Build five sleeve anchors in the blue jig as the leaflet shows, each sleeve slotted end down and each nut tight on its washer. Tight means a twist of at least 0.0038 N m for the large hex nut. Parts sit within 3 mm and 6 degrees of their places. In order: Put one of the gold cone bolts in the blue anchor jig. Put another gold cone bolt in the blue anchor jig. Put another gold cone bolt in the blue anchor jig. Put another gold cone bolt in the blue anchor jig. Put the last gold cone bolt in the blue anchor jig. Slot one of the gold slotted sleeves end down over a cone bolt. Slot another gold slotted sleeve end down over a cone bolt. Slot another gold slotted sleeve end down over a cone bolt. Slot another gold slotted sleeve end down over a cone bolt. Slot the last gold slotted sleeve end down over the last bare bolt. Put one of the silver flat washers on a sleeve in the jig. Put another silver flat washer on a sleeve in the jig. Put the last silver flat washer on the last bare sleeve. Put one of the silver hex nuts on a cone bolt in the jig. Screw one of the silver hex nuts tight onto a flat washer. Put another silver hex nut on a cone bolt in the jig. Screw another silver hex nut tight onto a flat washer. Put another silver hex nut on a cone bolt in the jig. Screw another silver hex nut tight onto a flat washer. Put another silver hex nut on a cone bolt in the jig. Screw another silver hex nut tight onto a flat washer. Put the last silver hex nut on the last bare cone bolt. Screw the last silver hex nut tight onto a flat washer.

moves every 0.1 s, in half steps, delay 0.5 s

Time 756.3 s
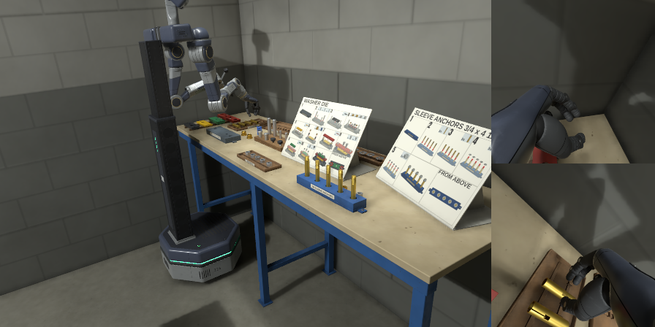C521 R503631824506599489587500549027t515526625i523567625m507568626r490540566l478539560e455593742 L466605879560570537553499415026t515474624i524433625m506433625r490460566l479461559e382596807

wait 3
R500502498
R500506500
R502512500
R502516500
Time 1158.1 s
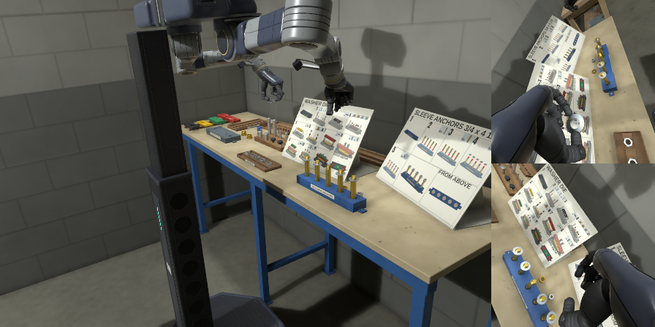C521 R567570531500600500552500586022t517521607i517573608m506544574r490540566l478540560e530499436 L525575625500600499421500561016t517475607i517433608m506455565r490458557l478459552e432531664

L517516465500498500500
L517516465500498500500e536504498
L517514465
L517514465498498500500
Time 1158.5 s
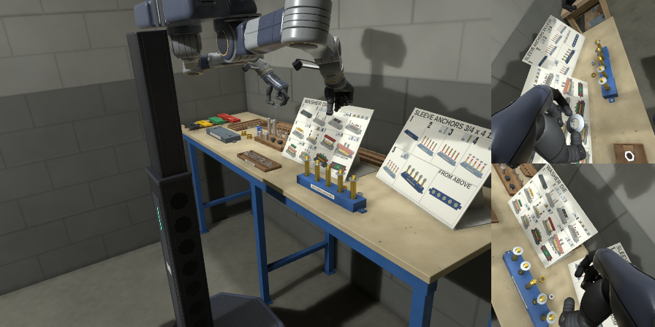C521 R567569531500600500552500586022t517521607i517573608m506544574r490540566l478540560e530499436 L529578616499600499420500560016t517475607i517433608m506455565r490458557l478459552e439532665

L516516463
L518516463
L517514465500498500500
L517514465
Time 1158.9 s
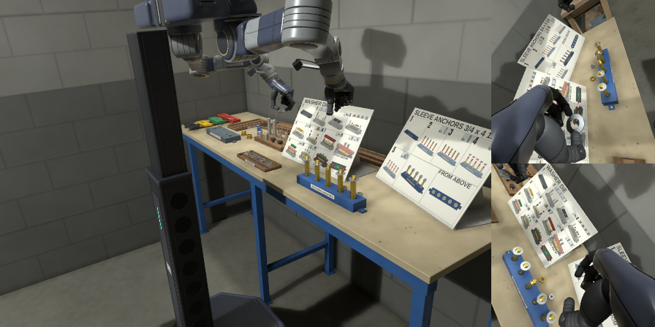C521 R567569531500600500552500586022t517521607i517573608m506544574r490540566l478540560e530499436 L533582608498600499419499559016t517475607i517433608m506455565r490458557l478459552e447534664

L516516463498498500500
L516516463e536506487
L517514465500498500500
L517514467
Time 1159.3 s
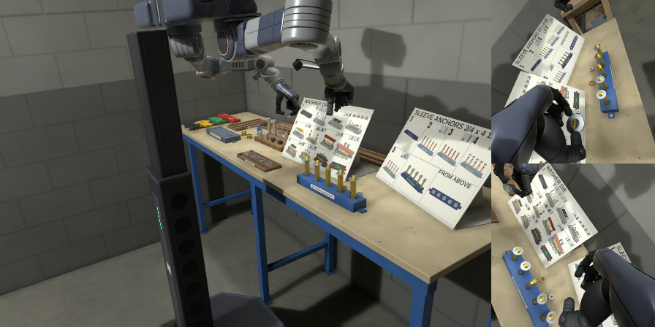C521 R567570531500600500552500586022t517521607i517573608m506544574r490540566l478540560e530499436 L538586599497600498419499558016t517475607i517433608m506455565r490458557l478459552e457537662

L517516465498498500500
L517516465
L515512466
L508506480
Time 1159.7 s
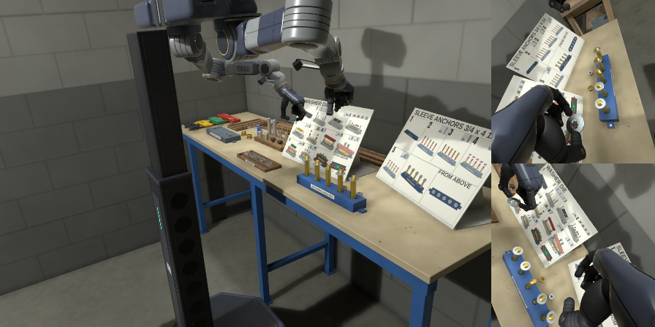C521 R567569530500600500552500586022t517521607i517573608m506544574r490540566l478540560e530499436 L542589592497600497418499557016t517475607i517433608m506455565r490458557l478459552e463539660

hold
hold
hold
hold
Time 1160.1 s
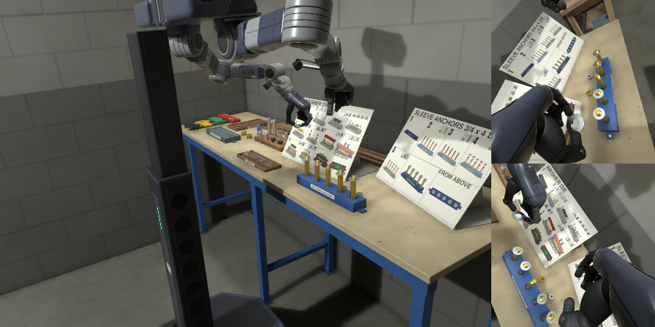C521 R567570530500600500552500586022t517521607i517573608m506544574r490540566l478540560e530499436 L546593584496600496417499556016t517475607i517433608m506455565r490458557l478459552e470542656

L498500500
L498500500
L496498501
L496498501
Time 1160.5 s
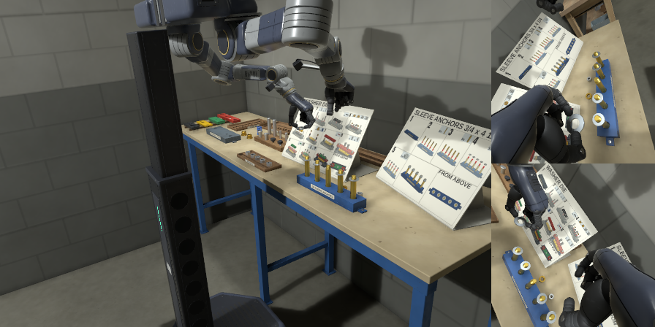C521 R567570530500600500552500586022t517521607i517573608m506544574r490540566l478540560e530499436 L548594582496600496417499556016t517475607i517433608m506455565r490458557l478459552e473543654

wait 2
L505506485500498500500
L514514470
L517516465499500502500
L518516465499498502500e534504480
L517516465
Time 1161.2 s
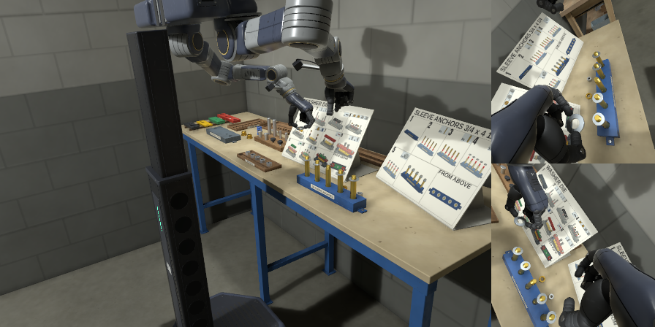C521 R567570530500600500552500586022t517521607i517573608m506544574r490540566l478540560e530499436 L547594582496600496417499556016t517475607i517433608m506455565r490458557l478459552e472543654

L515514466
L517514465
L516516463498498500500
L516516463
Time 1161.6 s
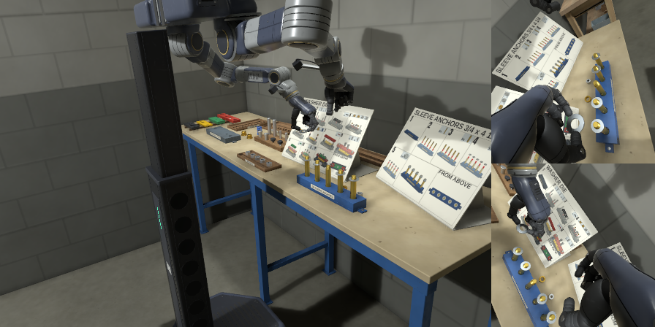C521 R567570530500600500552500586022t517521607i517573608m506544574r490540566l478540560e530499436 L551597576495600495417498556016t517475607i517433608m506455565r490458557l478459552e479545649

L517514465
L517514469500498500500
L516516470e525502474
L512516471498498499500
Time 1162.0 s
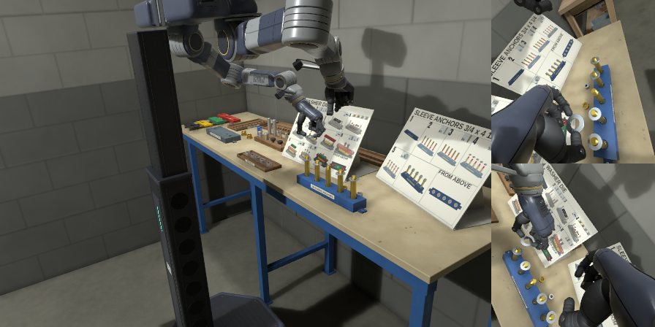C521 R567570530500600500552500586022t517521607i517573608m506544574r490540566l478540560e530499436 L555600569494600496417498555016t517475607i517433608m506455565r490458557l478459552e484546645

L513514474
L511514477
L509514477500498500500
L508514480
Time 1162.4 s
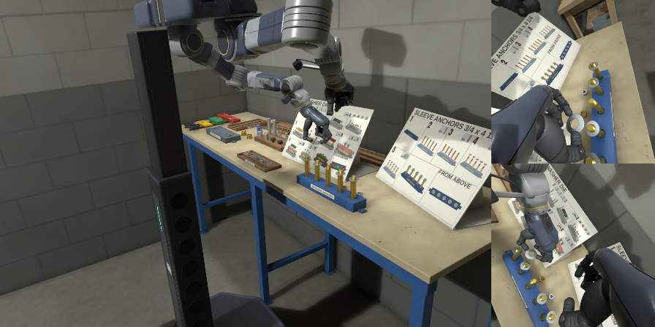C521 R567570530500600500552500586022t517521607i517573608m506544574r490540566l478540560e530499436 L559604561493600495416497554016t517475607i517433608m506455565r490458557l478459552e490548638

L508514482
L507514484t500498499
L507514484t500499499i500503499m500500501r500500501l500500501
L507514484498500500500m500501502r500501502e514496482
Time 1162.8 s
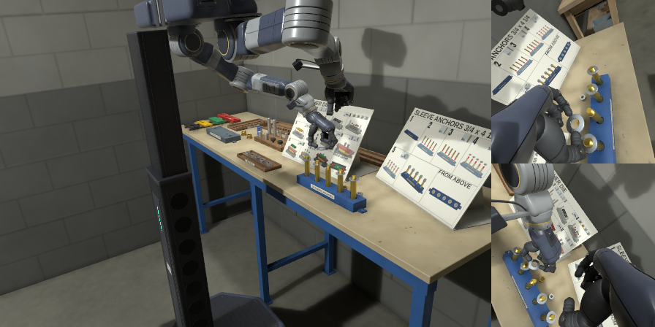C521 R567570530500600500552500586022t517521607i517573608m506544574r490540566l478540560e530499436 L563608554493600494415498553016t517475607i517433608m506455565r490458557l478459552e495549631

L505514486l500501502
L504514491m500500502r500501502
L502514489
L501512494
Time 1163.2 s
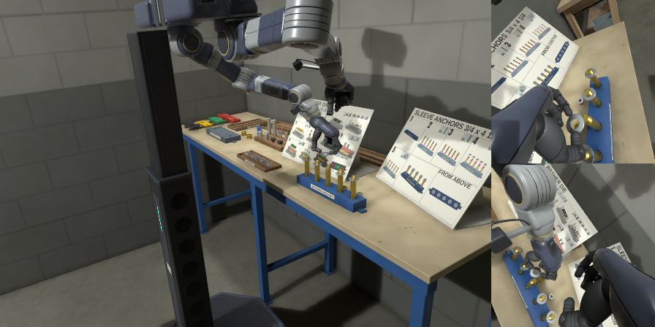C521 R567570530500600500552500586022t517521607i517573608m506544574r490540566l478540560e530499436 L565612550493600494415497553016t517475607i517433608m506455565r490458557l478459552e497550627

L499512496
L497510497
L496506499500498500500
L497504503
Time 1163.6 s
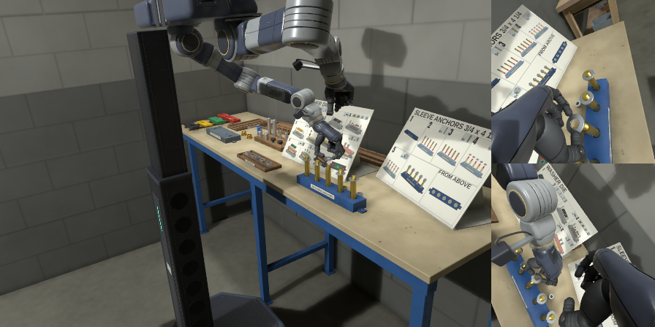C521 R567570530500600500552500586022t517521607i517573608m506544574r490540566l478540560e530499436 L566615547493600493415497553015t517475607i517433608m506456567r490459559l478460554e499550624

L499504502
hold
hold
hold
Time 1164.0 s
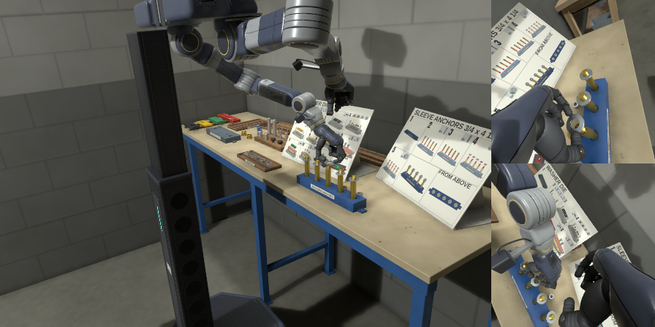C521 R567570530500600500552500586022t517521607i517573608m506544574r490540566l478540560e530499436 L567618545493600493415497553015t517475607i517433608m506456568r490459560l478460554e499551622

hold
L496498501498500500500
L494498501496500499500
L495500503496500499500
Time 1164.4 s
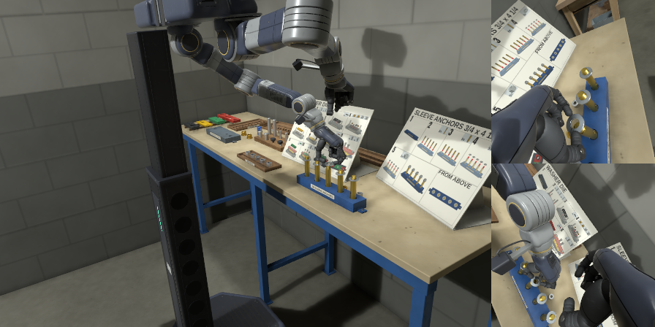C521 R567570530500600500552500586022t517521607i517573608m506544574r490540566l478540560e530499436 L567619546493600493415497552015t517475607i517433608m506456568r490459560l478460554e499551622

L495502503494500501500
L495502503494500501500
L495502503
L494502501498500500500
L496504501498500500500
L498504500
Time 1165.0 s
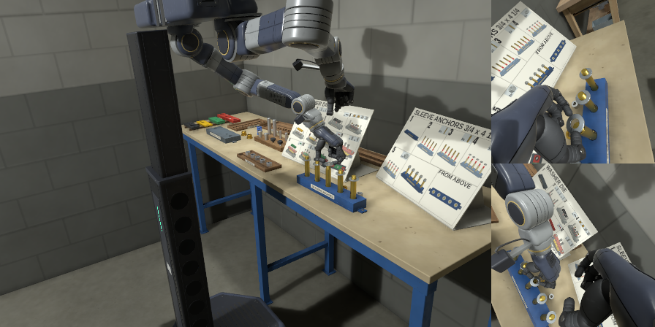C521 R567570530500600500552500586022t517521607i517573608m506544574r490540566l478540560e530499436 L567619546493599491415499552015t517475607i517433608m506456568r490459560l478460554e498552623

L498502500
L497502503
hold
L498500500
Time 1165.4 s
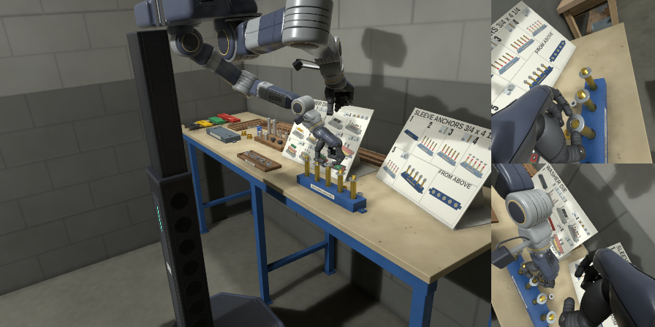C521 R567570530500600500552500586022t517521607i517573608m506544574r490540566l478540560e530499436 L566620546492599488415499552015t517475607i517433608m506456568r490459560l478460554e497553623

L498500500
hold
hold
Li500502500
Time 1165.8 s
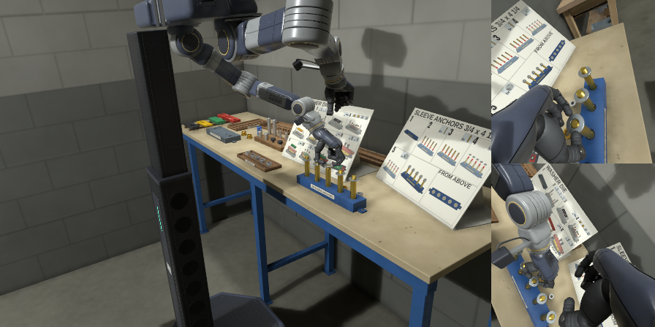C521 R567570530500600500552500586022t517521607i517573608m506544574r490540566l478540560e530499436 L566621546492599488415499552015t517475607i517433608m506456568r490459560l478460554e496553623

L496500501t501500500i500501500
L496504501t500499500
L496506501
L498504499
L498504499t499500500i500500499
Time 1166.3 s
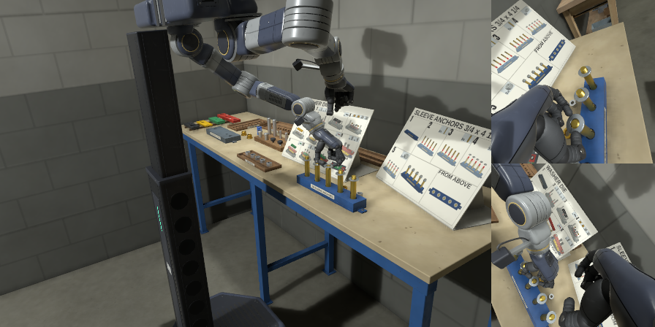C521 R567570530500600500552500586022t517521607i517573608m506544574r490540566l478540560e530499436 L566621546492599488415499552015t517475607i517433608m506456568r490459560l478460554e496553623

hold
L496500501t500502500i500499500
hold
Li499497500m500500502r500500501l500500501
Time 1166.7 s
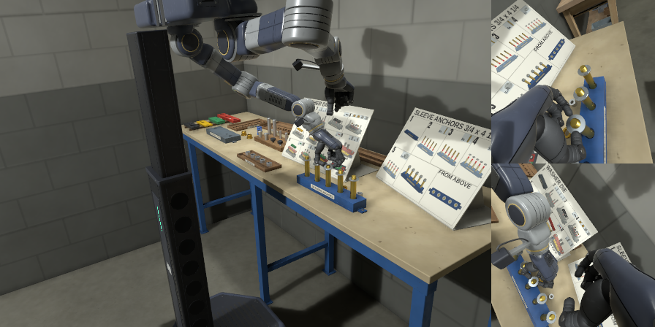C521 R567570530500600500552500586022t517521607i517573608m506544574r490540566l478540560e530499436 L566622546492599488415499552015t517475607i517433608m506456568r490459560l478460554e496554623

Lm500501504r500501503l500500502
Lt500501500i500498500m500501505r500502503l500500503
Lr500501503l500500502
L496496501m500500502r500500503l501501503
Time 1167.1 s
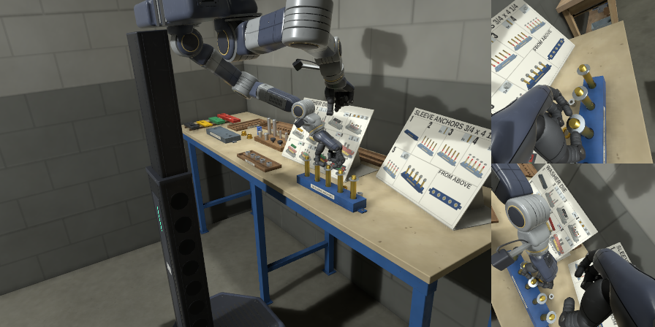C521 R567570530500600500552500586022t517521607i517573608m506544574r490540566l478540560e530499436 L566623546492599488415499552016t516475607i517432607m506456568r490459560l478460554e496554622

L498490500m500500501
L498486500m500500501
L498478500
L499474502
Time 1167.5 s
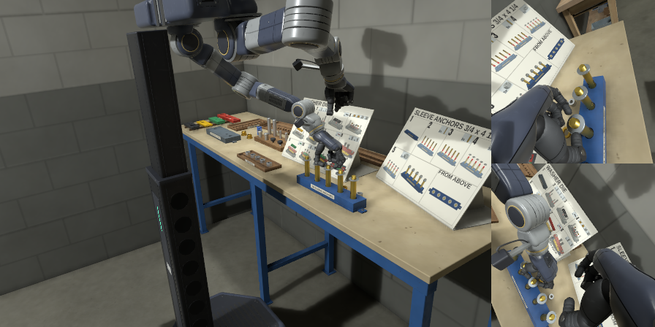C521 R567570530500600500552500586022t517521607i517573608m506544574r490540566l478540560e530499436 L566623546492599488415499552019t517477607i517429608m506457572r490460563l478460557e496554622

L499472502e508486508
L496474501
L496480501
L498486500
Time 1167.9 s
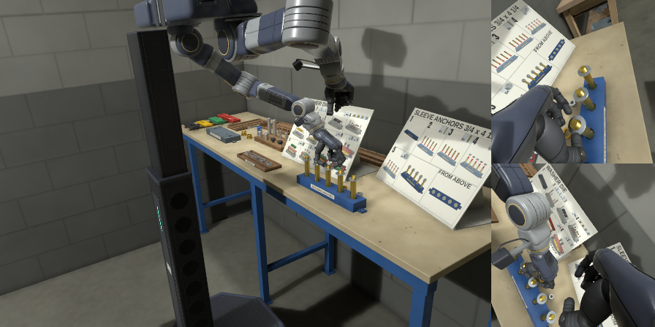C521 R567570530500600500552500586022t517521607i517573608m506544574r490540566l478540560e530499436 L566621546492599488415499552019t517477607i517429608m506457574r490460566l479461559e496553623

hold
L496496499
hold
hold
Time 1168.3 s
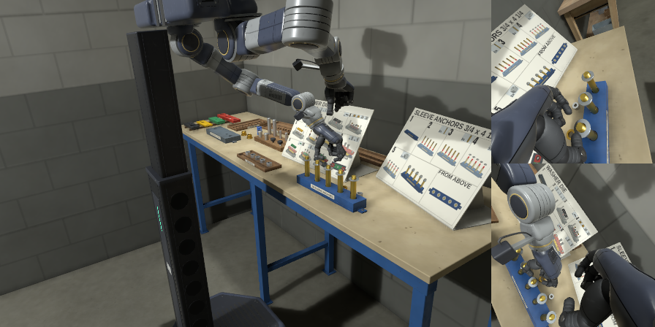C521 R567570530500600500552500586022t517521607i517573608m506544574r490540566l478540560e530499436 L566616546492599488415499552019t517477607i517429608m506457574r490460566l479461559e497551625

L493492506
L491482512
L485470524
L479462534
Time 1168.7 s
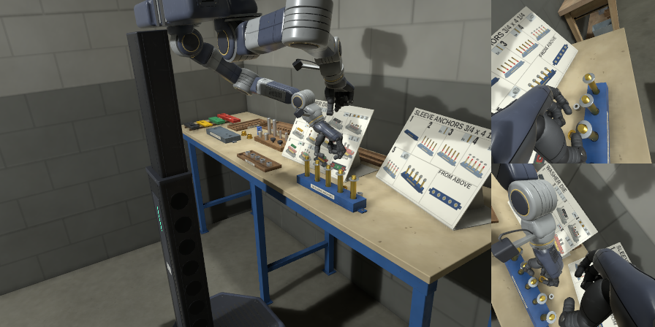C521 R567570530500600500552500586022t517521607i517573608m506544574r490540566l478540560e530499436 L566614546492599488415499552019t517477607i517429608m506457574r490460566l479461559e497551625

R495498503 L470460546500504500500e476488547
R492500508 L462462556502506500500
R486506520 L454474566501508498500
R477510534500498500500 L448488576501512498500e440492559
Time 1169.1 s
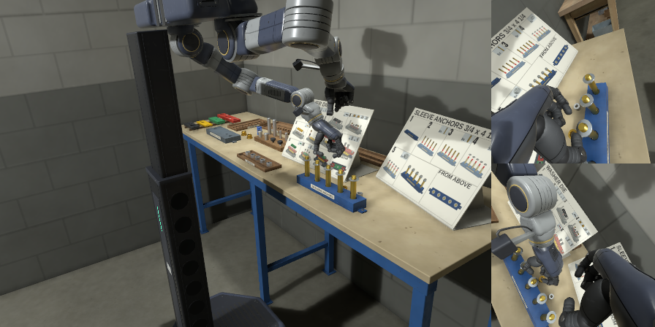C521 R567570530500600500552500586022t517521607i517573608m506544574r490540566l478540560e530499436 L566612547492599488415499552019t517477607i517429608m506457574r490460566l479461559e497551627

R467514551500496500500 L445498581502514500500
R460520565500494500500 L443506583504514499500
R456524574500494500500 L441508584503516497500e425488548
R455526578500496498500 L441508584503516497500
